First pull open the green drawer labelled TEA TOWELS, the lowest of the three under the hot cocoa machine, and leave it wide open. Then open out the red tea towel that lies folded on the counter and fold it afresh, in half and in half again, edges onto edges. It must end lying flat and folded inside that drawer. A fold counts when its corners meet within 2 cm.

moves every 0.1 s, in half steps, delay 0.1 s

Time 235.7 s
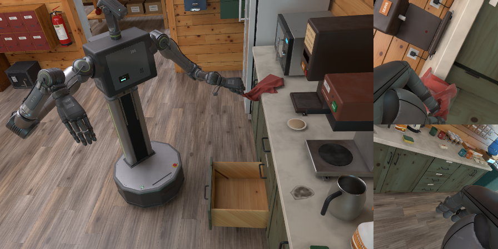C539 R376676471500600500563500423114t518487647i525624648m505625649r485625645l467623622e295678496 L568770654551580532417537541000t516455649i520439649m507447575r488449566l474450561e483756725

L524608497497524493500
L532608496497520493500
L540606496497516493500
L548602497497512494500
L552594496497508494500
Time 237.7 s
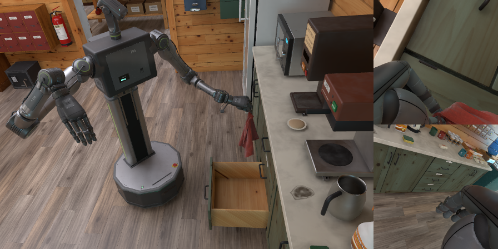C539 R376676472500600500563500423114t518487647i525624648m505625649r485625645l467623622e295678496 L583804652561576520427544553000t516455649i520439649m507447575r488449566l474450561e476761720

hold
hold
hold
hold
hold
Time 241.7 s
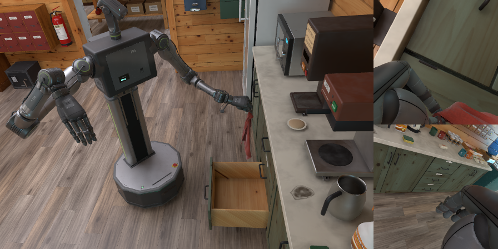C539 R376676472500600500563500423114t518487647i525624648m505625649r485625645l467623622e295678496 L583804652561576520427544553000t516455649i520439649m507447575r488449566l474450561e476761720

hold
hold
hold
hold
hold
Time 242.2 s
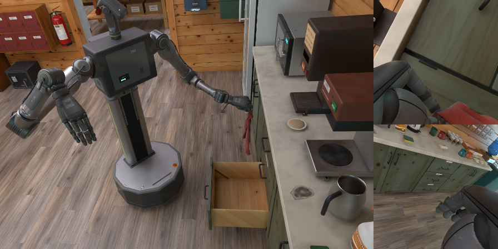C539 R376676472500600500563500423114t518487647i525624648m505625649r485625645l467623622e295678496 L583804652561576520427544553000t516455649i520439649m507447575r488449566l474450561e476761720

hold
hold
hold
hold
hold
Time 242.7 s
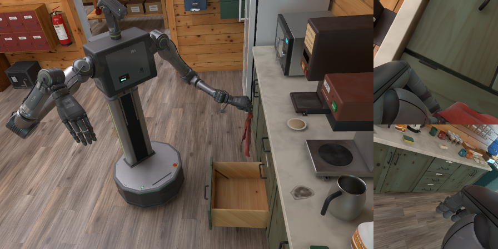C539 R376676472500600500563500423114t518487647i525624648m505625649r485625645l467623622e295678496 L583804652561576520427544553000t516455649i520439649m507447575r488449566l474450561e476761720

hold
hold
hold
hold
hold
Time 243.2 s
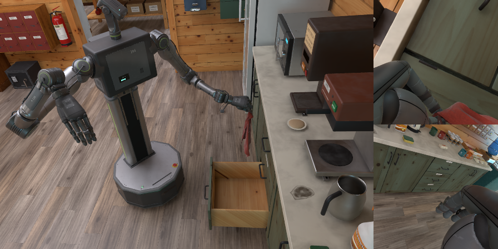C539 R376676472500600500563500423114t518487647i525624648m505625649r485625645l467623622e295678496 L583804652561576520427544553000t516455649i520439649m507447575r488449566l474450561e476761720

hold
hold
hold
hold
hold
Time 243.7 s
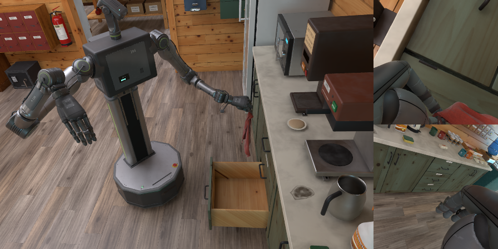C539 R376676472500600500563500423114t518487647i525624648m505625649r485625645l467623622e295678496 L583804652561576520427544553000t516455649i520439649m507447575r488449566l474450561e476761720

hold
hold
hold
hold
hold
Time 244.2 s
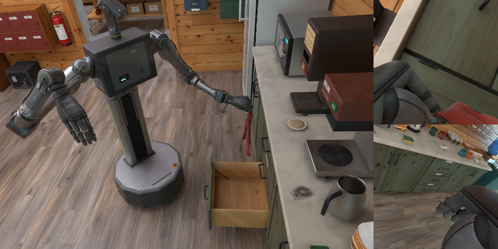C539 R376676472500600500563500423114t518487647i525624648m505625649r485625645l467623622e295678496 L583804652561576520427544553000t516455649i520439649m507447575r488449566l474450561e476761720

hold
hold
hold
hold
hold
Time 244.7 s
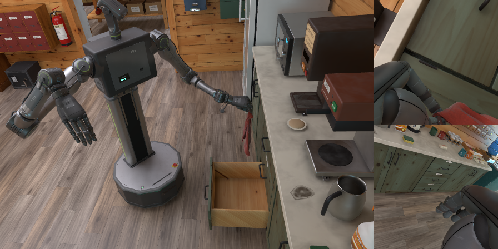C539 R376676472500600500563500423114t518487647i525624648m505625649r485625645l467623622e295678496 L583804652561576520427544553000t516455649i520439649m507447575r488449566l474450561e476761720

hold
hold
hold
hold
hold
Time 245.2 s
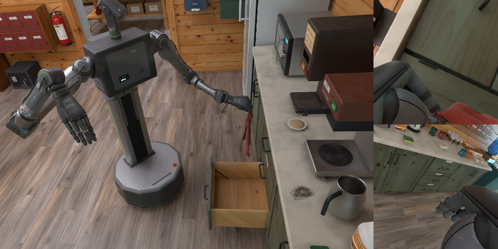C539 R376676472500600500563500423114t518487647i525624648m505625649r485625645l467623622e295678496 L583804652561576520427544553000t516455649i520439649m507447575r488449566l474450561e476761720

hold
hold
hold
hold
hold
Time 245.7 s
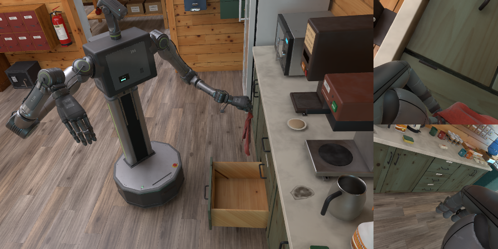C539 R376676472500600500563500423114t518487647i525624648m505625649r485625645l467623622e295678496 L583804652561576520427544553000t516455649i520439649m507447575r488449566l474450561e476761720

hold
hold
hold
hold
hold
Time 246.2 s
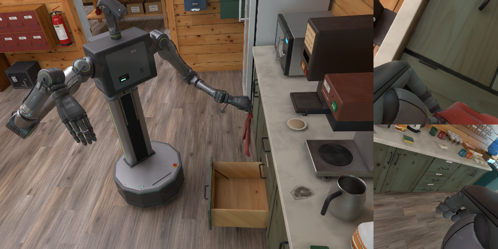C539 R376676472500600500563500423114t518487647i525624648m505625649r485625645l467623622e295678496 L583804652561576520427544553000t516455649i520439649m507447575r488449566l474450561e476761720

hold
hold
hold
hold
hold
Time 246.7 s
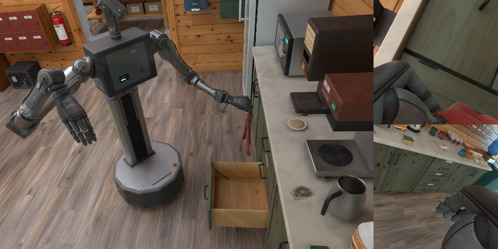C539 R376676472500600500563500423114t518487647i525624648m505625649r485625645l467623622e295678496 L583804652561576520427544553000t516455649i520439649m507447575r488449566l474450561e476761720

hold
hold
hold
hold
hold
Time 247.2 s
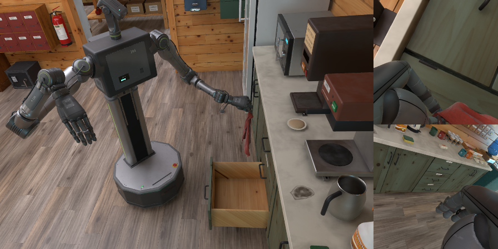C539 R376676472500600500563500423114t518487647i525624648m505625649r485625645l467623622e295678496 L583804652561576520427544553000t516455649i520439649m507447575r488449566l474450561e476761720

hold
hold
hold
hold
hold
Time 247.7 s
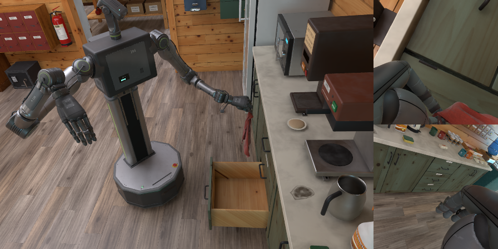C539 R376676472500600500563500423114t518487647i525624648m505625649r485625645l467623622e295678496 L583804652561576520427544553000t516455649i520439649m507447575r488449566l474450561e476761720

hold
hold
hold
hold
hold
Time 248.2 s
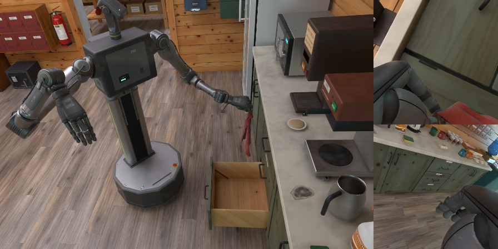C539 R376676472500600500563500423114t518487647i525624648m505625649r485625645l467623622e295678496 L583804652561576520427544553000t516455649i520439649m507447575r488449566l474450561e476761720

hold
hold
hold
hold
hold
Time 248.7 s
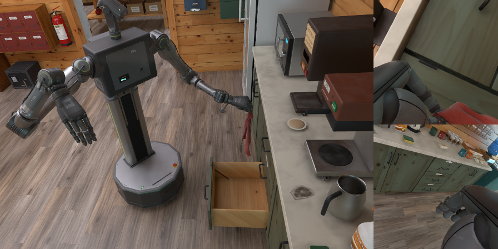C539 R376676472500600500563500423114t518487647i525624648m505625649r485625645l467623622e295678496 L583804652561576520427544553000t516455649i520439649m507447575r488449566l474450561e476761720

hold
hold
hold
hold
hold
hold
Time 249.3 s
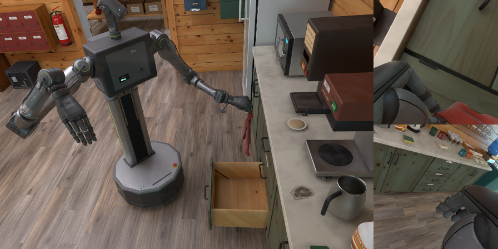C539 R376676472500600500563500423114t518487647i525624648m505625649r485625645l467623622e295678496 L583804652561576520427544553000t516455649i520439649m507447575r488449566l474450561e476761720

hold
hold
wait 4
L498488500
L496476499500502500500
L493458495
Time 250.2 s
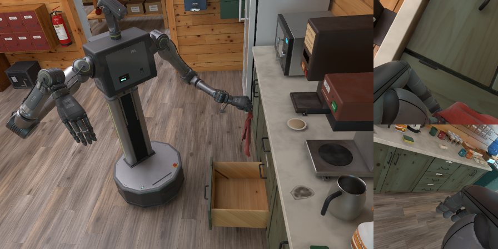C539 R376676472500600500563500423114t518487647i525624648m505625649r485625645l467623622e295678496 L583803652561576520427544553000t516455649i520439649m507447575r488449566l474450561e476761721

L491444494500504500500
L490428490500506500500
L488414488500506502500
L485398487500508502500
L483384485500508502500
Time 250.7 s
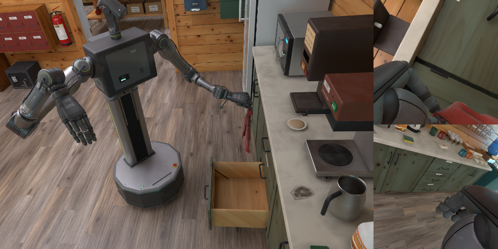C539 R376676472500600500563500423114t518487647i525624648m505625649r485625645l467623622e295678496 L581791650562577519429544555000t516455649i520439649m507447575r488449566l474450561e480757725

L481374483500508502500
L478368482500508502500
L477364478500510502500
L477364476502512502500
L474364470500512500500
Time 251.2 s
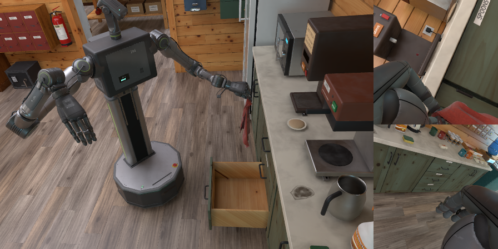C539 R376676472500600500563500423114t518487647i525624648m505625649r485625645l467623622e295678496 L578767646562577515432543559000t516455649i520439649m507447575r488449566l474450561e491746732

L473366466500514500500
L470368461500516498500
L469370457500516498500
L468374451498518498500
L467376447497520496500
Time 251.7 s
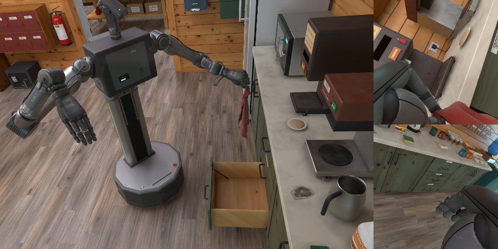C539 R376676472500600500563500423114t518487647i525624648m505625649r485625645l467623622e295678496 L573742639564577509438544565000t516455649i520439649m507447575r488449566l474450561e506733732

L464380442495522497500
L464382438495522495500
L463386432495524495500
L462390428495526495500
L461392424495528493500
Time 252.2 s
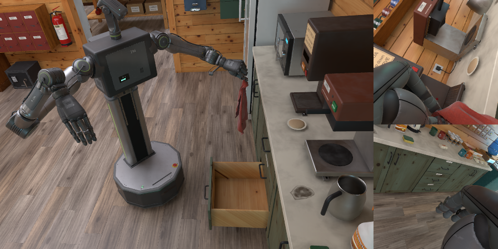C539 R376676472500600500563500423114t518487647i525624648m505625649r485625645l467623622e295678496 L566719626566575498449547572000t515455649i520439649m507447575r488449566l474450561e519721726

L459394422493528493500
L459396422492528491500
L458396420493528493500
L460396420493528493500
L460396420493530493500
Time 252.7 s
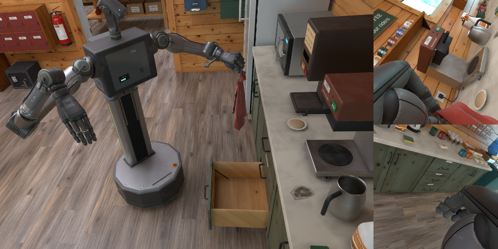C539 R376676472500600500563500423114t518487647i525624648m505625649r485625645l467623622e295678496 L559699610568571482465552578000t515456649i520439649m507447575r488449566l474450561e528716712

L460396420492530491500
L461396422492530491500
L461396422492528491500
L461398422493528493500
L463402426493526493500
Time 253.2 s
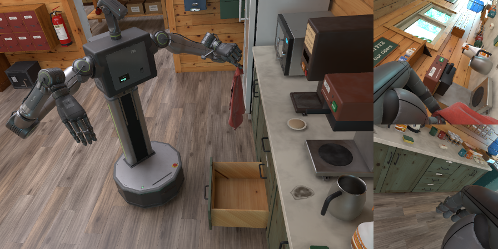C539 R376676472500600500563500423114t518487647i525624648m505625649r485625645l467623622e295678496 L552680593567567467483557581000t515456649i520439649m507447575r488449566l474450561e535710693

L466410431493526493500
L470420441493522493500
L474430448495520495500
L478440457495516495500
L481452465497512496500
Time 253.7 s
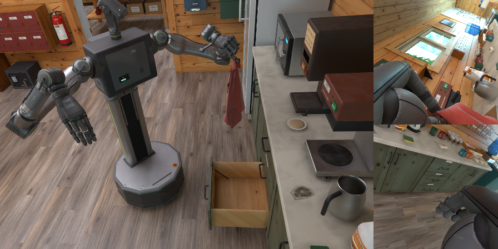C539 R376676471500600500563500423114t518487647i525624648m505625649r485625645l467623622e295678496 L546664580563563455498560580000t515456649i520439649m507447575r488449566l474450561e539705677

L485464476498510498500
L489474484498506498500
hold
L498490498498502498500
hold
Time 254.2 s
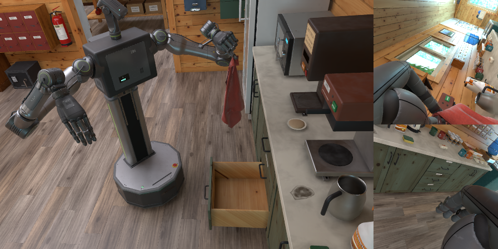C539 R376676471500600500563500423114t518487647i525624648m505625649r485625645l467623622e295678496 L544658575562562451503561579000t515456649i520439649m507447575r488449566l474450561e539703672

hold
hold
hold
hold
hold
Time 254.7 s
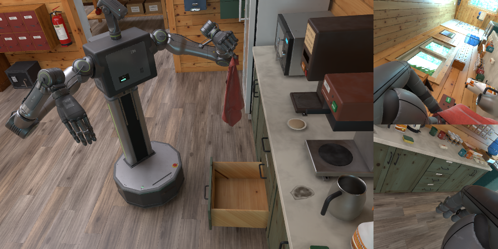C539 R376676471500600500563500423114t518487647i525624648m505625649r485625645l467623622e295678496 L544658575562561450503561579000t515456649i520439649m507447575r488449566l474450561e539703672

L499500504
L499500506
hold
hold
hold
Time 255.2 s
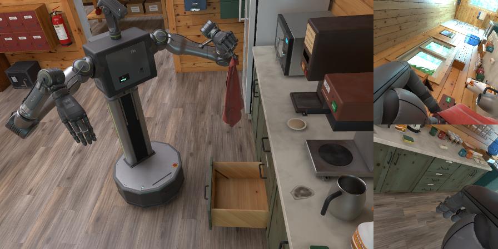C539 R376676471500600500563500423114t518487647i525624648m505625649r485625645l467623622e295678496 L544658575562561450503561579000t515456649i520439649m507447575r488449566l474450561e539703672

hold
hold
hold
hold
hold
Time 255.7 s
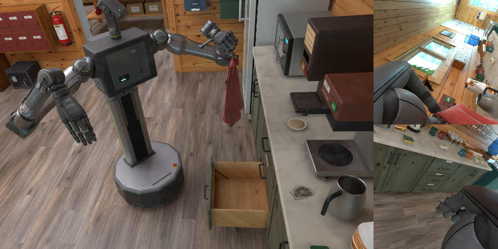C539 R376676471500600500563500423114t518487647i525624648m505625649r485625645l467623622e295678496 L544658575562561450503561579000t515456649i520439649m507447575r488449566l474450561e539703672

R498500502
R498502502 L498496502
R498506502e509514496 Le500504490
R498510502e509520496 Le502504489
R499514504e509524496 Le504506489
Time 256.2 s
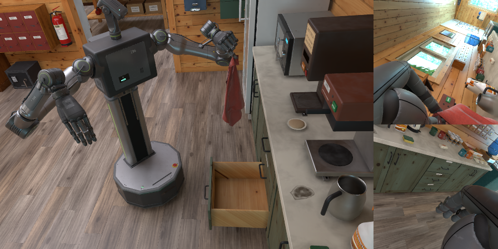C539 R376677471500600500563500423114t518487647i525624648m505625649r485625645l467623622e295679496 L544658575562561450503561579000t515456649i520439649m507447575r488449566l474450561e539703672

R498518502e509528496 Le506506487
R499522504e509530496 Le506506487
R498526502e509534496 Le505506485
R498528502e509538496 Le507506484
R498532502e509542496 Le507508482
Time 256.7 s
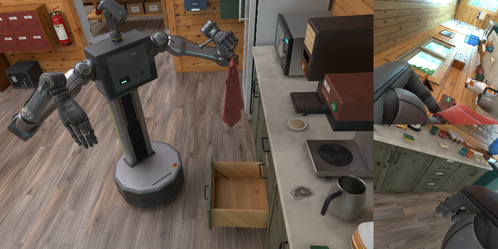C539 R376681471500600500563500423114t518487647i525624648m505625649r485625645l467623622e295684496 L544658575562561450503561579000t515456649i520439649m507447575r488449566l474450561e541703670

R498536502e509546496 Le506508480
R498540502e509550496 Le506508480
R498544502e507552497 Le508510478
R499548504e507556497 Le506510477
R499550504e507558497 Le505510475
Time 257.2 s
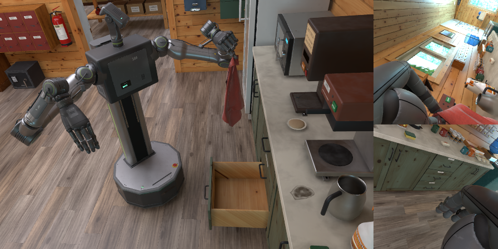C539 R376689471500600500563500423114t518487647i525624648m505625649r485625645l467623622e295692496 L544658575562561450503561579000t515456649i520439649m507447575r488449566l474450561e542705668

R499552504e507560497 Le505512475
R498554502e507562497 Le505512473
R498556502e507564497 Le505514473
R498558502e508566498 Le503514471
R498560502e508568498 L501496504e503514471
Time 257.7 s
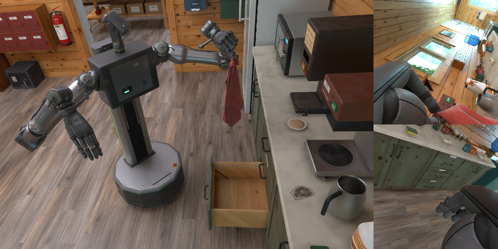C539 R376700472500600500563500423114t518487647i525624648m505625649r485625645l467623622e295703496 L544658575561561450503561579000t515456649i520439649m507447575r488449566l474450561e544706664

R498562502e508568498 Le500514469
R498562502e508570498 Le500516469
R498564502e508570498 Le498516468
R498564502e508570498 Le498516468
R498564502e506570499 Le496516468
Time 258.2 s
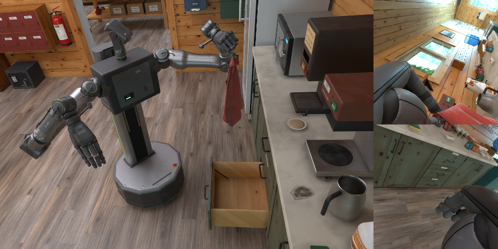C539 R376712471500600500563500423114t518487647i525624648m505625649r485625645l467623622e294715496 L544657575561561450503561579000t515456649i520439649m507447575r488449566l474450561e544708659

R498562502e506570499 L498498502e496516468
R498560502e508568498 Le494518469
R498560502e508568498 Le494518469
R499560504e507568497 Le492516469
R499558504e507566497 Le492516469
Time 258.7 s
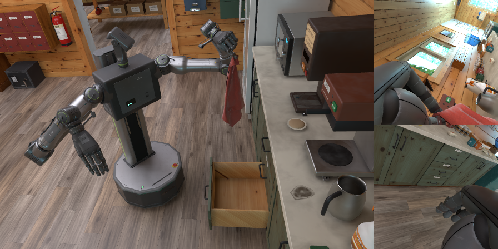C539 R376724471500600500563500423114t518487647i525624648m505625649r485625645l467623622e294727496 L544657575561561450503561579000t515456649i520439649m507447575r488449566l474450561e543711654

R498558502e507566497 Le490516469
R498556502e507566497 Le490516469
R500556502e509566496 Le488516470
R500556502e509564496 Le488516470
R500554502e509564496 Le487516472
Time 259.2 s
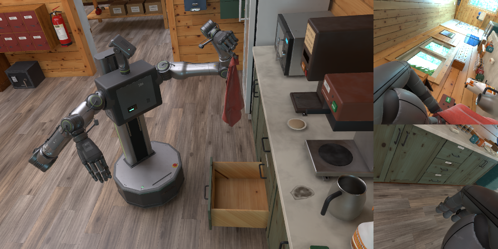C539 R376736472500600500563500423114t518487647i525624648m505625649r485625645l467623622e294738496 L544657575561561450503561579000t515456649i520439649m507447575r488449566l474450561e541713649

R498552502e509562496 Le487516472
R498548502e511560496 Le485516472
R498544502e511558496 Le485516472
R498542502e511554496 L498500502e485514474
R499538504e509550496 Le486512478
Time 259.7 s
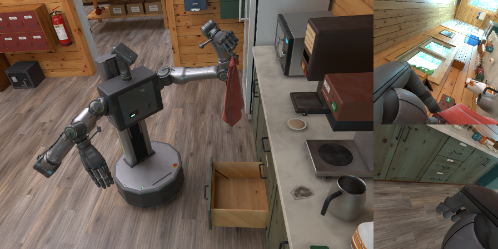C539 R376746471500600500563500422114t518487647i525624648m505625649r485625645l467623622e295749496 L544657575561561450503561579000t515456649i520439649m507447575r488449566l474450561e539715644

R499534504e507544497 L499500504e488512482
R501532504e507540497 Le489510486
R500528502e508536498 Le491510487
R500524502e508534498 Le491508487
R498520502e506528499
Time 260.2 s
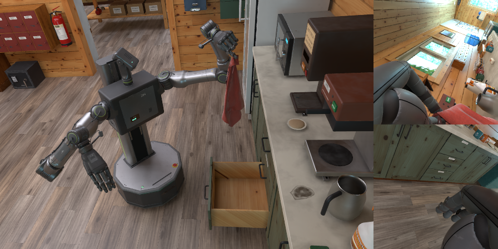C539 R376753472500600500563500423114t518487647i525624648m505625649r485625645l467623622e295755496 L544658575561561450503561579000t515456649i520439649m507447575r488449566l474450561e537716642

R498516502e508524498
R498512502
R500508502
hold
hold
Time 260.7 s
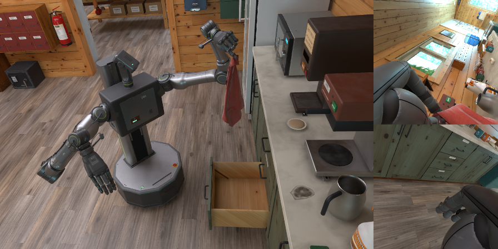C539 R376756471500600500563500423114t518487647i525624648m505625649r485625645l467623622e295758496 L544658575562561450503561579000t515456649i520439649m507447575r488449566l474450561e536717641

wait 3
R498496502
R498494502
R498488502e507498497 L499500504e502504500
R499484504e507492497 Le504502501
R499480504e508488498 Le507502503
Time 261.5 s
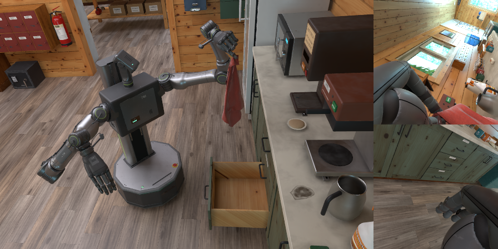C539 R376755471500600500563500423114t518487647i525624648m505625649r485625645l467623622e295757496 L544658575562561450503561579000t515456649i520439649m507447575r488449566l474450561e536717641

R501476504e506484499 Le507502505
R500474502e508482498 L500502502e509500506
R500470502e508478498 Le510500508
R498466502e506474499 Le510498508
R498462502e506470499 Le510498510
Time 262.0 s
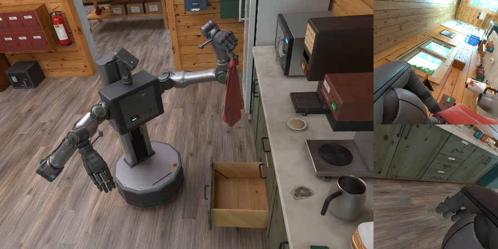C539 R376751472500600500563500423114t518487647i525624648m505625649r485625645l467623622e295753496 L544658575562561450503561579000t515456649i520439649m507447575r488449566l474450561e537716642

R498458502e506466499 Le510496512
R498454502e508464498 Le511496514
R500452502e508460498 L501500504500500502500e511496516
R500450502e508458498 Le512494518
R500448502e508454498 Le512494518
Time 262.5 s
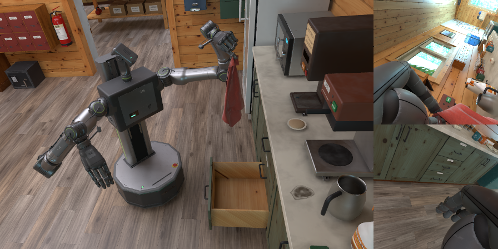C539 R376743471500600500563500423114t518487647i525624648m505625649r485625645l467623622e295743496 L544658575562561450503561579000t515456649i520439649m507447575r488449566l474450561e540715646

R499446504e508452498 Le512494520
R499442504e508450498 Le510494520
R498440502e507448497 Le510494520
R498436502e509446496 Le510494522
R498436502e509446496 Le508492523
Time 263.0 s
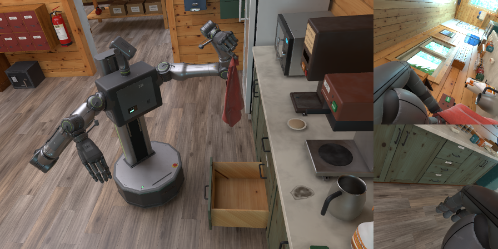C539 R376732472500600500563500423114t518487647i525624648m505625649r485625645l467623622e295733496 L544658575561561450503561579000t515456649i520439649m507447575r488449566l474450561e542713651

R498434502e509444496 Le508492523
R498434502e509444496 Le506492523
R498432502e511444496 Le504492522
R500434502e511446496 Le504492522
R500434502e511444496 Le502492522
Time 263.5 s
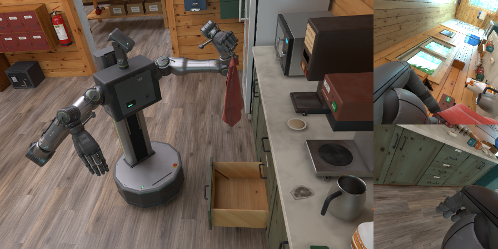C539 R375720471500600500563500423114t518487647i525624648m505625649r485625645l467623622e295721496 L544658575561561450503561579000t515456649i520439649m507447575r488449566l474450561e543710656

R499436504e509444496 Le502492522
R499436504e509446496 Le500492522
R499440504e507448497 Le500494520
R498440502e507448497 Le498494521
R498438502e507448497 Le497494519
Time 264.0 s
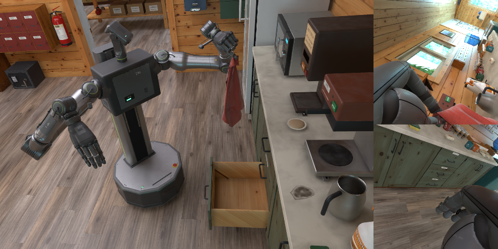C539 R376708472500600500563500423114t518487647i525624648m505625649r485625645l467623622e296709495 L544658575561561450503561579000t515456649i520439649m507447575r488449566l474450561e544708661

R498440502e507450497 Le497494519
R498442502e509450496 Le495494517
R498444502e508452498 Le495494517
R498442502e507450497 Le493494518
R498442502e508450498 Le493494516
